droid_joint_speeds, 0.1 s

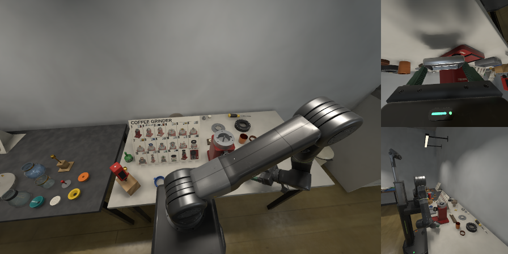R joints 79 67 78 44 72 31, 240 -392 76, 57 51 -64, -67 74 -1, 89. Torso joints 535. Base. Camera -91 -10 816, 69 -6 -72, -9 -100 0

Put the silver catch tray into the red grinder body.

[0.16, -0.19, 0.66, 0.44, -0.54, -0.13, 0.22, 0.000, 0.000, 0.000, 0.00]
